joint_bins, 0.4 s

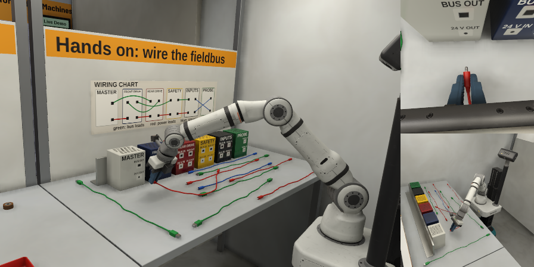R joints -34 40 75 -23 44 50, 696 349 56, 47 -2 -88, -4 -100 1, 11. Torso joints 382. Base. Camera -142 1169 510, 59 -78 -21, -79 -61 6

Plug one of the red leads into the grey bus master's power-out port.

134 148 95 129 142 127 0 128 128 128 128
